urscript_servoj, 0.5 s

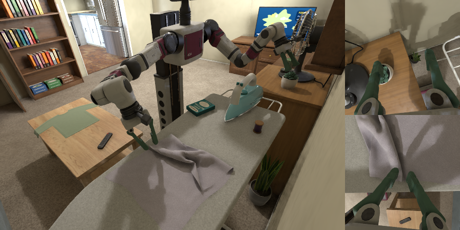R joints 20 82 31 -91 88 -29, 378 -635 933, 33 12 -94, -35 -90 -24, 20. L joints 50 9 100 12 -109 13, 605 193 991, 61 -11 -78, -11 -99 5, 100. Torso joints 685. Camera 765 -923 1367, -56 60 -57, 76 65 -6
servoj([0.3535, 1.4340, 0.5422, -1.5809, 1.5382, -0.4997]) # right
rq_move(203) # right
servoj([0.8792, 0.1488, 1.7537, 0.2018, -1.9091, 0.2289]) # left
rq_move(0) # left
set_torso([0.685])

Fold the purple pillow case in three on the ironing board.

servoj([0.4098, 1.4114, 0.9641, -1.9429, 1.3741, 0.1898]) # right
servoj([0.8792, 0.1496, 1.7524, 0.2025, -1.9084, 0.2290]) # left
